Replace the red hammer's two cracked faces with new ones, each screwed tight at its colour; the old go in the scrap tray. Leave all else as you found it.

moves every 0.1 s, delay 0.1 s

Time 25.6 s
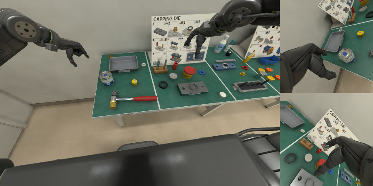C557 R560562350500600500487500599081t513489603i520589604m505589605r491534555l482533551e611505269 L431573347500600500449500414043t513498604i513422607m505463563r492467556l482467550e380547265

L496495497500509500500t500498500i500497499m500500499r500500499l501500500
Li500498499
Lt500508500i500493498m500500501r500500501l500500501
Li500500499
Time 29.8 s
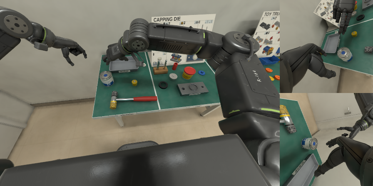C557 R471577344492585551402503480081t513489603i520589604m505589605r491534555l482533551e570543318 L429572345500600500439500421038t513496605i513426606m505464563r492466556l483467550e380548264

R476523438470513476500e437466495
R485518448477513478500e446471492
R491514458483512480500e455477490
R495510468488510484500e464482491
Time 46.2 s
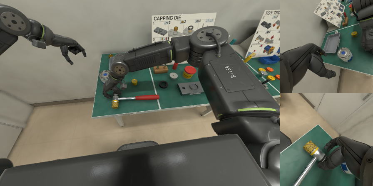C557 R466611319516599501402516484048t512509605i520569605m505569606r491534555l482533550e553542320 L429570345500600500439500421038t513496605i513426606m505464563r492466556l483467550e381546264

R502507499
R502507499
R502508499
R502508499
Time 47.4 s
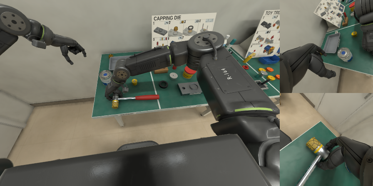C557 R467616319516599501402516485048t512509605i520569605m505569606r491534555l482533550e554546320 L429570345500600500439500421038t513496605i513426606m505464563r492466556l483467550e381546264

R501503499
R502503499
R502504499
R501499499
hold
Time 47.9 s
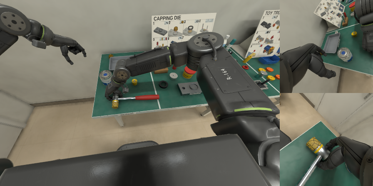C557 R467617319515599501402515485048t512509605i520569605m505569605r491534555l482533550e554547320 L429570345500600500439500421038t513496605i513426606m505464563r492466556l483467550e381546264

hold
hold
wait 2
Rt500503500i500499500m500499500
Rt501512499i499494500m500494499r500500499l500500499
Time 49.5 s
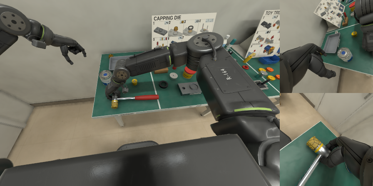C557 R467617319515599501402515484023t514524603i520560605m504558604r492534549l482533545e553547320 L429570345500600500439500421038t513496605i513426606m505464563r492466556l483467550e381546264

hold
R501498499
R501497499
R501495499
R501494499
R501494500
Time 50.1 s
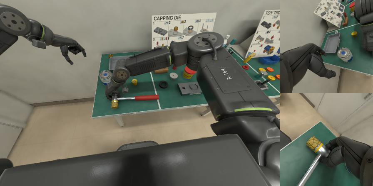C557 R467616319515599501402515485023t514524603i520560605m504558604r492535548l482534543e554546320 L429570345500600500439500421038t513496605i513426606m505464563r492466556l483467550e381546264

R501494500
R501494500
R501495499
R501495499
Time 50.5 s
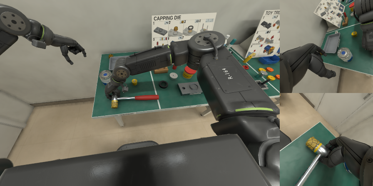C557 R467615319515599501402515485022t515524603i520560605m504557604r492535548l482534543e554546320 L429570345500600500439500421038t513496605i513426606m505464563r492466556l483467550e381546264

hold
Rt502537480r500501499l500501500
hold
hold
hold
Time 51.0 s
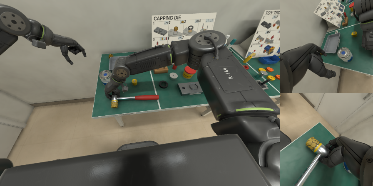C557 R467614319515599501402515485022t515524603i520560605m504557604r492536547l482535543e554545320 L429570345500600500439500421038t513496605i513426606m505464563r492466556l483467550e381546264

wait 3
Rt501537480r500501500
hold
hold
R501496499
R501494499
R501492499
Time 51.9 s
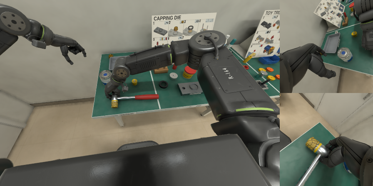C557 R467614319515599501402515485022t514524603i520560605m504557604r492536547l482535543e554545320 L429570345500600500439500421038t513496605i513426606m505464563r492466556l483467550e381546264

R501491499
R501490498
R501489498
R501488498
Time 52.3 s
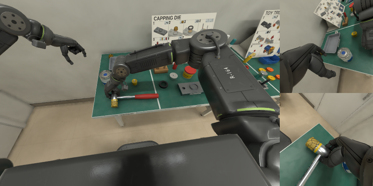C557 R467612319515599501402515485022t514524603i520560605m504557604r492537547l482535543e554544320 L429570345500600500439500421038t513496605i513426606m505464563r492466556l483467550e381546264

R501489499
R501490499
R500492500
R500494499t503534481m501483491
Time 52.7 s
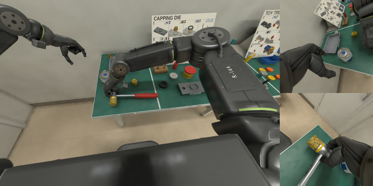C557 R467609319515599501402515485018t512526603i520556604m504556604r492537547l482535543e555543320 L429570345500600500439500421038t513496605i513426606m505464563r492466556l483467550e381546264

hold
hold
R501497499
Rt504532482i497486494m497484492
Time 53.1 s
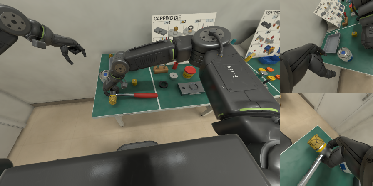C557 R467608319515599501402515484015t511527602i520554604m507556604r492537548l482535543e555542320 L429570345500600500439500421038t513496605i513426606m505464563r492466556l483467550e381546264

hold
hold
hold
hold
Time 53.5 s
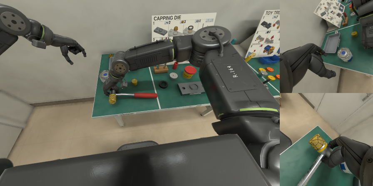C557 R467608319516599501402516484014t511528602i518554603m506555604r492537548l482535543e555542320 L429570345500600500439500421038t513496605i513426606m505464563r492466556l483467550e381546264

R501499499500501500500t505531483i499486495
hold
hold
R501498499t505531483m498484491
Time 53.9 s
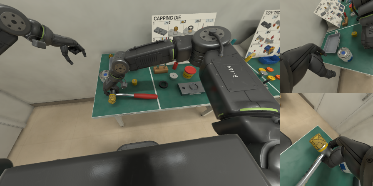C557 R467608319516599501402515485013t511528602i518554603m506555604r492537548l482535543e555542320 L429570345500600500439500421038t513496605i513426606m505464563r492466556l483467550e381546264

hold
hold
Rt505531483m500483490
hold
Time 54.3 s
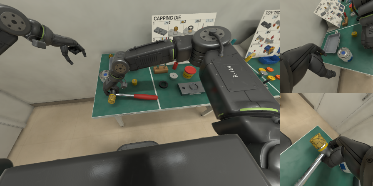C557 R467608319515599501402515485013t512529602i518554604m504555604r492537547l482535543e555542320 L429570345500600500439500421038t513496605i513426606m505464563r492466556l483467550e381546264

hold
R501499498
R501501498502501500500
R501502497503501500500
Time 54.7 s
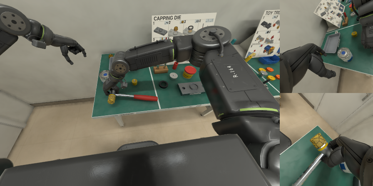C557 R467608319515599501402515485013t513529602i518554604m502554604r492537547l482535543e555542320 L429570345500600500439500421038t513496605i513426606m505464563r492466556l483467550e381546264

R501504496504501500500
R501505495505501500500t503530484m502483490
R501505495505501500500e496493499
R501505495506502500500
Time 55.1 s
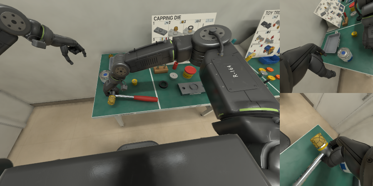C557 R467610319515599505402516486012t513529602i518554604m503554604r492537547l482535543e554541320 L429570345500600500439500421038t513496605i513426606m505464563r492466556l483467550e381546264

R501506495506502500500t504534481i499480492m499480489
R500506494506502501500
R501506495505501501500
R501505495505501501500
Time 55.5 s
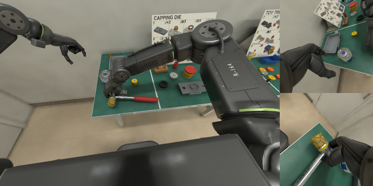C557 R467613318516598511402517490010t513530602i519552603m506552603r492537547l482535543e553540318 L430571346500600500438500422038t513496605i513426606m505464563r492466556l483467550e380547265

R501505495505501501500i498483494m498482490
R501506495505501501500
R501506495505501501500
R501505495505502501500
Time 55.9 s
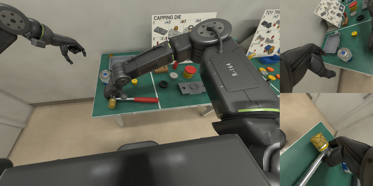C557 R467615316515598516402517492009t513529602i521551603m507551604r492537547l482535543e552539318 L430571346500600500438500422038t513496605i513426606m505464563r492466556l483467550e380547265

R501505495505502500500
R501504496
R501503498
R501502499501500501500
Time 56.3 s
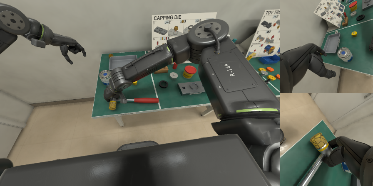C557 R467617315516596521402517494009t512529602i521550603m507550604r492537548l482535543e551540318 L430571346500600500438500422038t513496605i513426606m505464563r492466556l483467550e380547265

R501502499
Rt506535480
R501502499
R501502499
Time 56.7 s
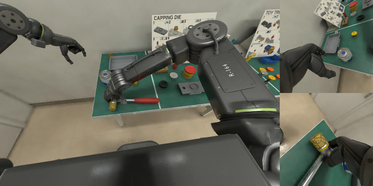C557 R467618315516596522402518494009t512529602i521550603m507550604r492537548l482535543e551541318 L430571346500600500438500422038t513496605i513426606m505464563r492466556l483467550e380547265

R501502499
R501502499
hold
R501498499t507535480m497483489
hold
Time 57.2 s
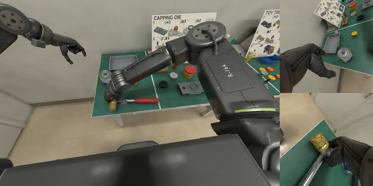C557 R467619315516596522402517494008t512529602i521549603m507550604r492538548l482535543e550541319 L430571346500600500438500422038t513496605i513426606m505464563r492466556l483467550e380547265

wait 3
R501499499
Rt504520492i497492497m499491495
Rt499500500i500499500m500499500r500500501
Rt500499500i500501500m500501500r500500501
Rt500499500i501501500m500501500r500500501
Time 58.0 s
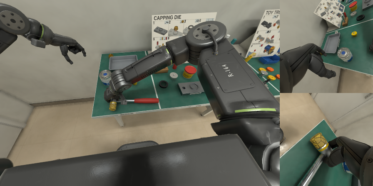C557 R467618315516596522402517494011t512527603i520550603m507551604r492537548l482535543e551541318 L430571346500600500438500422038t513496605i513426606m505464563r492466556l483467550e380547265

R501499499t501500499i501502500m500502499r500501500
Rt501499499i501503500m500502499r500500499
Rt501498499i501504500m500503499
Ri500504501
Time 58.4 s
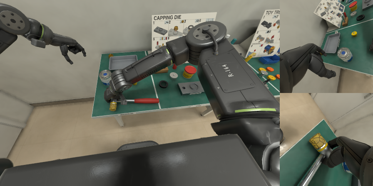C557 R467618315515596522402517494016t512525603i522552603m507554604r492538548l482535543e551541318 L430571346500600500438500422038t513496605i513426606m505464563r492466556l483467550e380547265

Rt500494501i500509501m499507500r500498502l500499502
R501498499t500492502i500512502m499508501r500497505l500499503
Ri499513502m499505501r500498503
Rt500497501i498512502r500497503l501498503
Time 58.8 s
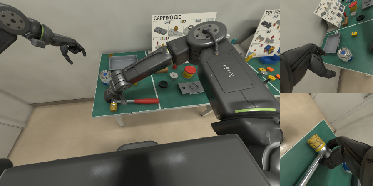C557 R467618315515596522402517494027t513519603i521558604m506560604r492536550l482534545e551541319 L430571346500600500438500422038t513496605i513426606m505464563r492466556l483467550e380547265

Rt500497501i498513501m499502501r500498503l501498503
Ri498512501r500499504
R501501500t500496500i499514500m500505500
R501501500l500500501
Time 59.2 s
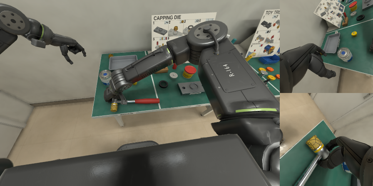C557 R467617315515597522402516494038t512514605i519566605m505564605r492533554l483532548e551541319 L430571346500600500438500422038t513496605i513426606m505464563r492466556l483467550e380547266

R501501500
hold
Rt500497500i501509499m500502500l500501501
R501501499
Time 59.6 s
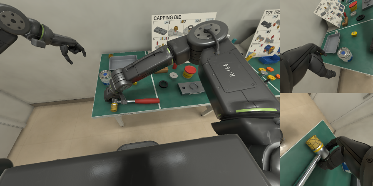C557 R467617316515597522401516494046t512511604i518573605m506568605r492533555l482532549e551541319 L430571346500600500438500422038t513496605i513426606m505464563r492466556l483467550e380547266

R501500499t500496500i502509499m500504500
hold
Ri502504500
R501500499i502500500
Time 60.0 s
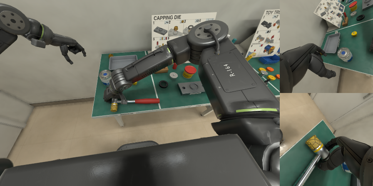C557 R467617316515597522401516495056t512507604i519580605m506572605r492533555l482533550e551541319 L430571346500600500438500422038t513496605i513426606m505464563r492466556l483467550e380547265

Ri502498500
Ri502497500
Ri501495501
Ri501495501
Ri500494501
R501497499i500494501
R501492499
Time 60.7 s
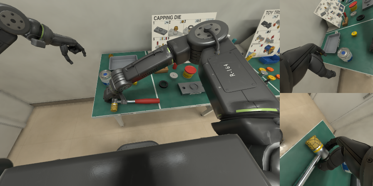C557 R467617315515597522401516495055t512507604i521576605m506572605r492533555l482533550e551540319 L430571346500600500438500422038t513496605i513426606m505464563r492466556l483467550e380547265

R501485499i500496500
R501478499
R503474499i499500499
R505472499i499501500
